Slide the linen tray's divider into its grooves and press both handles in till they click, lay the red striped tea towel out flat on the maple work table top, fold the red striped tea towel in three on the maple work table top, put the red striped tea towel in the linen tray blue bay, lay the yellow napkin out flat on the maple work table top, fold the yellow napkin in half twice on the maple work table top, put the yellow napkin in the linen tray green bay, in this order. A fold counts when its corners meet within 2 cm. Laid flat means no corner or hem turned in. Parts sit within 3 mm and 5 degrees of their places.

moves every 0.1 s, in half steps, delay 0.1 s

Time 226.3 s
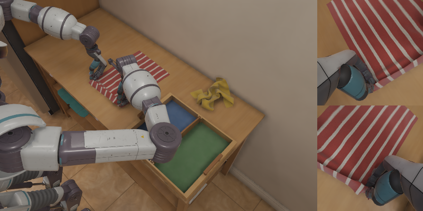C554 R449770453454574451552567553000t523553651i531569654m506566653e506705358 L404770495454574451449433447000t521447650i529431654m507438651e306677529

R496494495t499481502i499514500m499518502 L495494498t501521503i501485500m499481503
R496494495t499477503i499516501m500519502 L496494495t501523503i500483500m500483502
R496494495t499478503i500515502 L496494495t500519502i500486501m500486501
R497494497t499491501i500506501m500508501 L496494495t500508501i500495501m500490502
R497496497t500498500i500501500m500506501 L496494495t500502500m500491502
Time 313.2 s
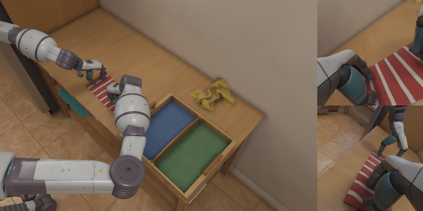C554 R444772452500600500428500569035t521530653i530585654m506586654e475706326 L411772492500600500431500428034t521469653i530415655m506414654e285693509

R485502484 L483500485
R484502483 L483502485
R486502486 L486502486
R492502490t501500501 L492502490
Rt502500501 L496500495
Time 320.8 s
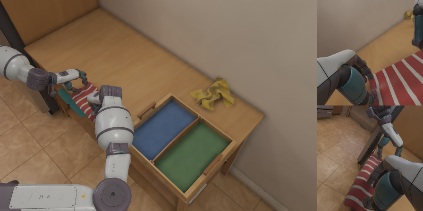C554 R426764431500600500428500569035t522530653i530585654m506586654e466703306 L392766475520596521434529431035t521470653i530414655m506414654e258697487

L501516502
L501514502
L500510500
L497506499
L496506495
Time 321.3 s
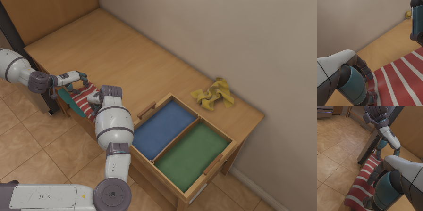C554 R425764431500600500428500569035t522530653i530585654m506586654e466703306 L392770475521595522434531431035t521470653i530414655m506414654e258700487

L493506492
L490504491
L487502490t501503501
L488502487
L488502487t501504501
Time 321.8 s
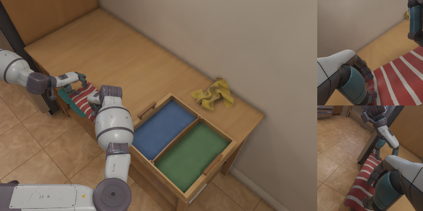C554 R425764431500600500428500569035t522530653i530585654m506586654e466703306 L390770474521595522434531431033t521467653i530414655m506414654e256700486

L491502488e496496501
L493500492t500505501
L494498496502500499500t500505501
L495492498503500497500t500505501
L494486496505500496500
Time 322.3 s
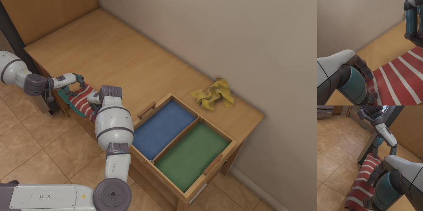C554 R426764431500600500428500569035t522530653i530585654m506586654e466703306 L388769471521595523434531431035t522469653i530414655m506414654e255700486

L495478498504500494500
L495476498504500494500t500499500
L497480499505500496500t500498499
L499488496t500497499
L500494500502500499500
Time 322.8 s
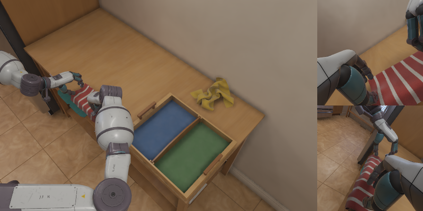C554 R425764431500600500428500569035t522530653i530585654m506586654e466703306 L387765471525593526436537433037t522472654i530414655m506414654e253700486

hold
hold
hold
hold
R499498496503500497500t500497500i500504500m500504500 L499500496501500497500t500504500i500496500m500497500
R494498491508500493500t500493500i500508500m500508500 L496500495503502497500t500507500i500492500m500493500
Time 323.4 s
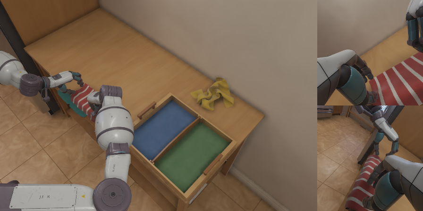C554 R425764431500600500428500569035t522530653i530585654m506586654e466703306 L387764471526593527436537433035t522470653i530414655m506414654e253699486

R490496485516500485500t500490500i500511500m500510500 L490502491504502494500t500510500i500490500m500490500
R487494479520500481500t500490500i500509500m500509500 L487502488507502491500t500509500i500491500m500491500e483506496
R486492475525500477500 L483502483508502488500
R485494474526500474500 L483502483507502486500
R483496474526500474500i500501500 L483504485507502486500
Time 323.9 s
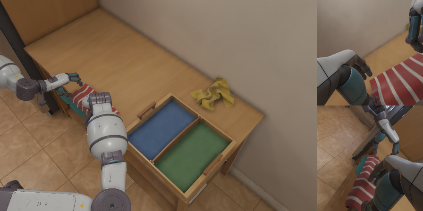C554 R424762428515598515428500569059t521518653i530597654m506598654e467702297 L385764468533589531438545436058t521481653i530403655m506402654e249701485

R483496474527500476500 L485504484508502488500t500501500
R485494474527500476500 L483504485508502488500
R485494474526500474500 L483502485508502488500
R483496474526498474500e492512454 L483502485507502486500
R482498477524496473500 L483502485507502486500e484512493
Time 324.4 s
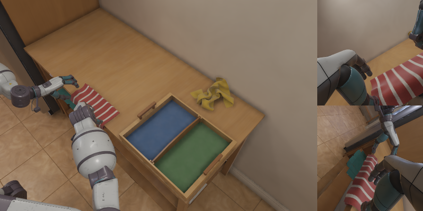C554 R420761422537584538428500569060t522517653i530598654m506598654e465705281 L381764464544582537443557441060t521482653i530402655m506402654e242706482

R486502480519494473500 L484504487510502487500
R487504484514490471500 L487502488510502487500
R490510485507486469500 L486508486508502488500
R490512485502484467500 L486508486508502488500
R490514487502484467500 L488510487510502487500
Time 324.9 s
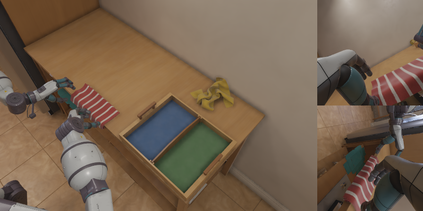C554 R418761418551570550423510564060t522517653i530598654m506598654e464708276 L378765461552575541448566446060t521482653i530402655m506402654e239709481

R488514487502484467500 L491512488510502487500
R490514487500484468500 L491514488508502488500
R491514484500484468500 L490512491509502490500
R491514484500484468500 L487512490511502489500
R490514485502484467500 L487510490510502487500e497512493
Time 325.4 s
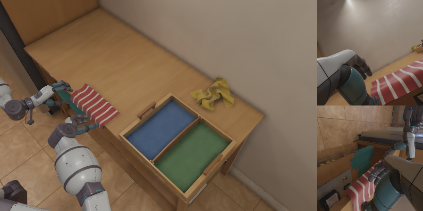C554 R416764415561553559421532553060t522517653i530598654m506598654e463710276 L375767459560565546454575453060t521482653i530402655m506402654e237714478

R488514486500484468500 L489512489510502487500
R490516487500484468500 L490510491510502487500
R496518489496486467500 L489514489509504490500
R497516493494486468500 L489510489509504490500
R499514496490486470500 L490510491511502489500
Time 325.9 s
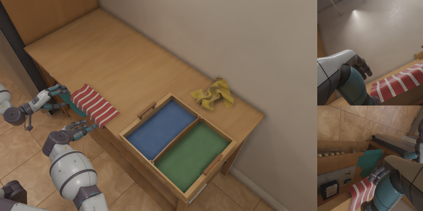C554 R414767412565535567427555541060t522517653i530598654m506598654e462712276 L373769456567555549461583461060t521482653i530402655m506402654e236717476

R502516499486484471500 L487512490510502487500
R505516502484486470500e509488539 L489512489510502487500
R503516503484486470500 L490512491508502488500
R501516502484486470500 L495512493508502488500
R502516499482486471500 L497514497511502489500
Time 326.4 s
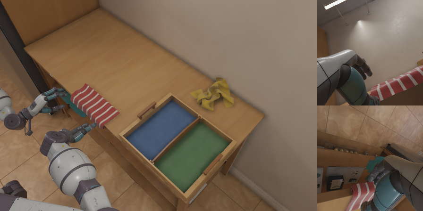C554 R414770412563527573440576525060t522517653i530598654m506598654e464711284 L370771454573543552470590468060t521482653i530402655m506402654e236722474

R503514501484486470500 L499516498511502489500
R504516500484486472500 L501516504511502489500e517516500
R503516501484486472500 L503516503511502489500
R503514501484488472500 L503516503511502489500
R503516501484488470500e503492544 L503518503511502489500
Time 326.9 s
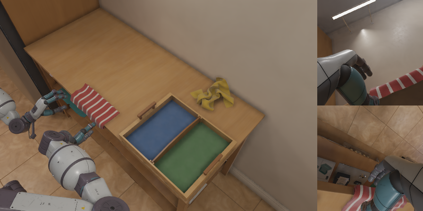C554 R415774412560521577460591506060t522517653i530598654m506598654e465710292 L370774454578531554478595478060t521482653i530402655m506402654e239726474

R503516501484486470500 L504516505511502489500
R505514502484486472500 L506516504509502490500
R503516501486488475500 L503514503507502491500
R503510501488492481500 L503510503508500493500
R500506500492494486500 L501506502505500496500
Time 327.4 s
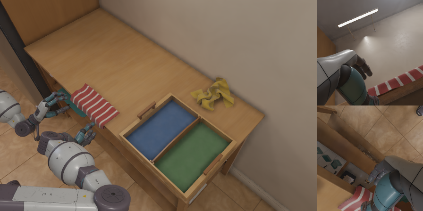C554 R416778413555517582484598490060t522517653i530598654m506598654e465709303 L372778455581518555487598487060t521482653i530402655m506402654e243731472

R502502499 L500504500
hold
L500500500502500499500
hold
L500500500500500500500
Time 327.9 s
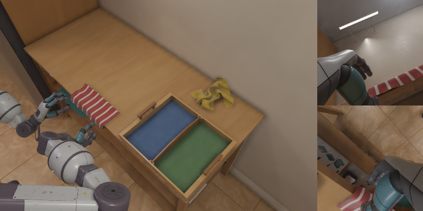C554 R416778413554517582488598488060t522517653i530598654m506598654e465709304 L372778455582517555488599488060t521482653i530402655m506402654e244732472

hold
L500500500
R501500504 L503500503
R505500507 L507500508
R512500513 L512500513
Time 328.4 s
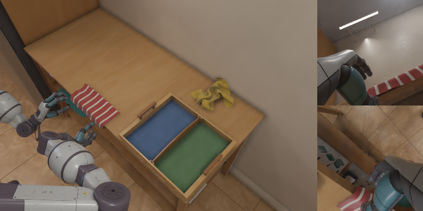C554 R416778413554517582488598488060t522517653i530598654m506598654e465709304 L372778455581517555488598488060t521482653i530402655m506402654e244732472

R515500516 L515500516
R518500519 L518500519
R519500520 L521500520e516496509
R522502522 L520500522
R520502522 L520500522
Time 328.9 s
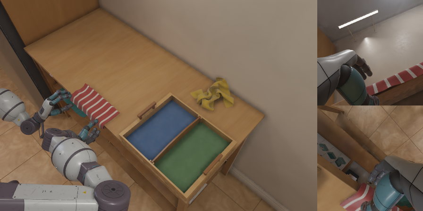C554 R420778418554517582488598488060t522517653i530598654m506598654e465708305 L376778460582517555488598488060t521482653i530402655m506402654e246732473

R518500519 L516500517
R512500514 L514500514
R507498508 L508498510
L504496505
R500494500 L500494500
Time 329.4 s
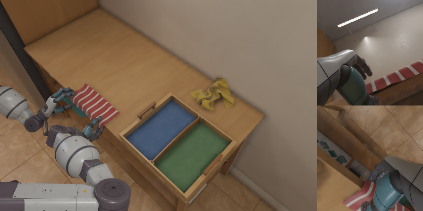C554 R424778421554517582488598488060t522517653i530598654m506598654e465707306 L380778464582517555488598488060t521482653i530402655m506402654e249731473

R499492496t500502500i500499500m500499500 L500492500t500498500i500502500m500502500
R499490496499500498500i500500501m500500501 L498490501t500499500i500501500m500501500
R497492497t500508499i500495500m500498500 L498488501t500493500i500505500m500502500
R495490498t500501500i500499500m500499500e502490506 L499488498t500499500i500502500
R495488498t500501500i500498500 L502488499t500497500i500503500
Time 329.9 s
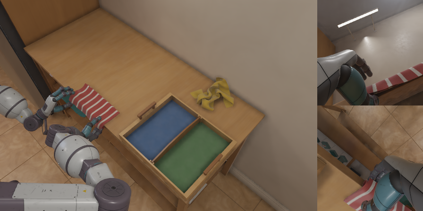C554 R423776421554517582488599487054t522522653i530596655m506597655e466706306 L379776464581517555488598488054t522479653i530405655m506404654e247730474

R497488497t500509499i500494499m500496499 L501488497t500491499i500507499m500505499
R497492497t500501500i500499500m500499500 L499490498t500499500i500500499m500502500
R499494496t500503500i500497500m500498500 L499490498i500499500
R497494497t500495501i500502501 Lt500502500
Ri500501500
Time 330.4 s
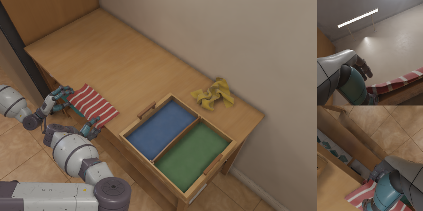C554 R422774420554517582488599487049t522525653i530593655m506595654e466704306 L380773463581517555488598487050t521477653i530407654m506406654e247729474

L498500501
R500500500t500499500
hold
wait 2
Rt500504500i500497500m500497500 L500498500t500496500i500504500m500503500
R499496498i500498500m500499500 Li500503500m500501500
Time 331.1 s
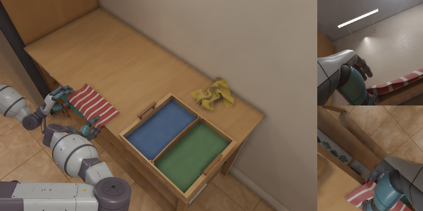C554 R422773420554517582488599488052t522522653i530594655m506594654e466704306 L379773463581517555488598488052t521479653i530406655m506406654e246729474

R499494496t501512498i500493499m500497499 L499494498t501489499i500507499m500503499
R499490496t500501500i500498500m500498500 L499492496t500499500i500501500m500502500
R497490497t500505499i500496500 L497490497t500496500i500504500m500502500
R497488497t500510498i500493499m500496500 L497490497t500492499i500507499m500504500e500490504
R497488497t499501500i500498500m500499500 L497490499t500499500i500502500m500502500
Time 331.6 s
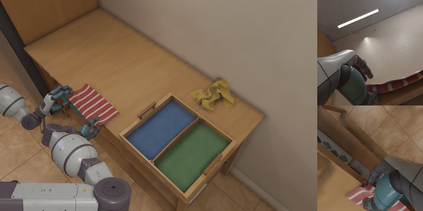C554 R422771419554517582488599487040t522529653i530588654m506591654e466703305 L379771463581517555488598487040t522472653i530412655m506410654e246728474

R499486498i500499501m500496501 L499488498m500500501
R499488498t500502500i500497500m500498500 L500488500t500496500i500503500m500502500
R502490499t500498501i500501500m500499500 L500488500t500501500i500499500m500501500
R503496501t500500501i500498500m500499500 Lt500499500i500501500
R506498504t500496501i500503500 L503496501t499503500i500497500m500501500
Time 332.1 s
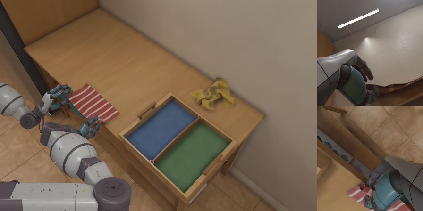C554 R421769419554517582488599487033t522533653i530584654m506587654e467702305 L379769463581517555488598487033t522468653i530416654m506413654e245726475

R507500506t500498500i500501500 L503498503
R507500508 L504500505
R505500507 L503502503
hold
R501500502
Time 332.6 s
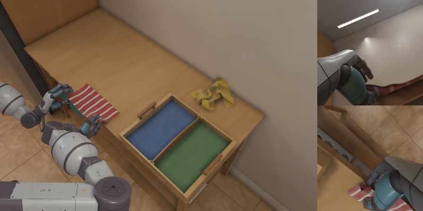C554 R423769420554517582488599487036t521530653i530586654m506587655e467701305 L379768463581517555488598488036t521470653i530414654m506414654e245726475

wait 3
R499500498 L500502500m500501500
R497502497 L500506500t500496500i500504500m500505500
R496502495 L500508500
R496502495 L499508498t500495500i500505500m500505500
R496502495 L499508498t500494500i500506500m500505500
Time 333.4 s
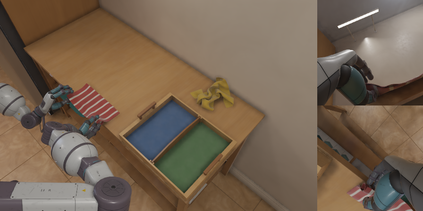C554 R422769420554517582488599488036t521530653i530586654m506587655e467702305 L379770463581517555488598488029t521467653i530417654m506418654e246727475

R496504495 L499508498t500491500i500508500m500506500
R494502496 L500508500t500491500i500510500
R496502495 L500508500t500498500i500504500m500505500
R496504495 L497510499t500498500i500504500m500505500
R496504495 L497508499t500498500i500504500m500505500
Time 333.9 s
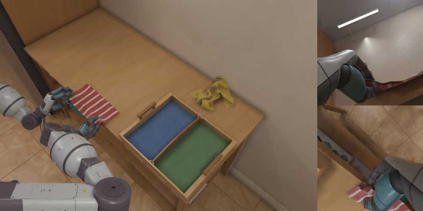C554 R421769418554517582488599488036t521530653i530586654m506587655e467702305 L379771463582517555488598488012t521458653i530427654m506425654e246728474

Lm500505500
Lt500497501i500505500m500505500
Lt500497500i500505500m500505500
Lt500496500i500505500m500505500
Lt500495500i500506500m500505500
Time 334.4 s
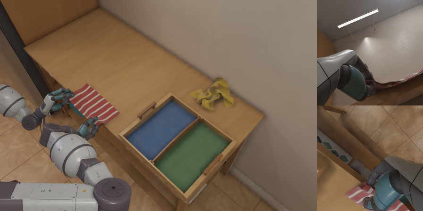C554 R421770418554517582488599487036t521530653i530586654m506587655e466703305 L379772463581517555488598488002t522455653i530433655m506433655e246729474

Li500506499m500505500
Lt500497499i500504498m500501499
L501502502t501487496i499511496m500505498
Lt502480493i499515494m500507496
Lt501486496i499512496m500506498
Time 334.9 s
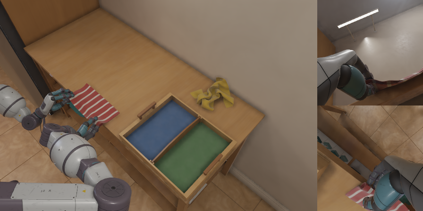C554 R421770418554517582488599488036t521530653i530586654m506587655e466703305 L379772463581517555488598488000t521454654i530434656m506436655e246728474

Lt501485496i499513496
Rt500499500i500501500m500501500 Lt501484495
R497502499t500496500i500505500m500504500 Lt502482494i499514495m501506497
R493504499t500492500i500508500m500508500 Lt502479493i499516494m501507497
R488506498t500491500i500509500m500508500 Lt503476492i499517493m501508496
R484506498t500494500 Lt503474491i499519493
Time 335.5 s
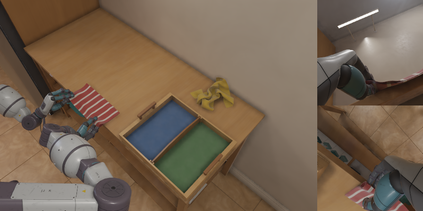C554 R420770418554517582488599487043t521526653i530590654m506590655e466703305 L379772463582517555488598488000t521454654i530434656m505437655e246729474

R480508497 Lt503472490i499520492m501509496
R476510499
R473514507 Lm501509495
R470514516e492516540
R467512524 Li496520492
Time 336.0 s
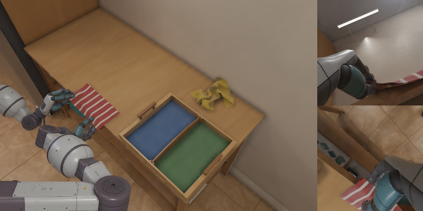C554 R414773418554517582488599488055t521521653i530596654m506596655e465708311 L379772463581517555488598487000t521454654i532435656m505437655e246729474

R465510527
R464512529
R465512531
R466510533
R467510530
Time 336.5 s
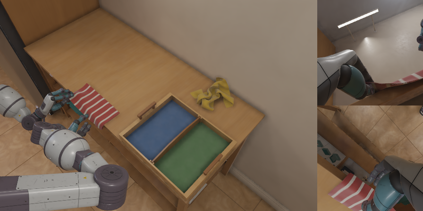C554 R406775424555517582488599488055t521521653i530596654m506596655e462712321 L379772463581517555488598487000t518454654i525434655m505437655e246729474

R473510524
R481508518
R489504511
hold
hold
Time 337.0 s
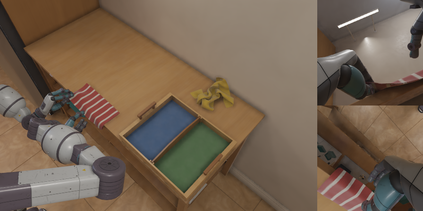C554 R400777430555517582488599488055t521521653i530596654m506596655e458716329 L379772463582517555488598487000t518454654i525434655m505437655e246729474

hold
R503500503
R506500509
R510500515e502490506
R513500521
R516500524
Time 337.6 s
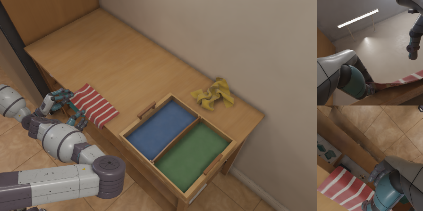C554 R402777432555517582488599488055t521521653i530596654m506596655e458715330 L379772463582517555488598487000t518454654i525434655m505437655e246729474

R516502524
R517500521
R514496520
R510492515
R506488510
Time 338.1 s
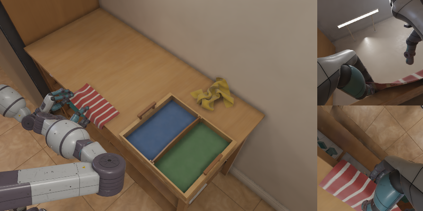C554 R406776438554517582488599488055t521521653i530596654m506596655e459713332 L379772463582517555488598487000t518454654i525434655m505437655e246729474

R504484505
R503478501
R504478499
R503478497i500498500
R506482493i500494500
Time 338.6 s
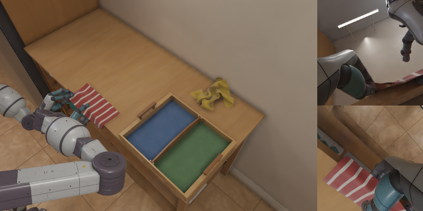C554 R406772438554517582488598487058t521521653i530602655m506596655e459711331 L379772463582517555488598487000t518454654i525434655m505437655e246729474

R511484489i500490500
R516492487i500494500
R519496484
R523498482
R525498481t500501500i501497500m500498500e512486471
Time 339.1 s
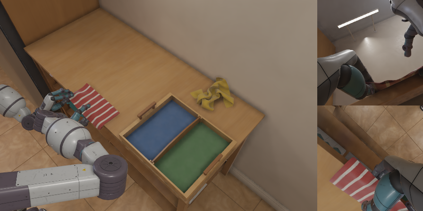C554 R409770434554517582488598487054t521520653i529594655m506596655e461708327 L379772463582517555488598487000t518454654i525434655m505437655e246729474

R525498481t500502500m500499500
R525498481t501507499i500495499m500497499
R525498481t501512499i500492499m500496499
R525498481t500501500i500501500m500499500
R523500482i501504501
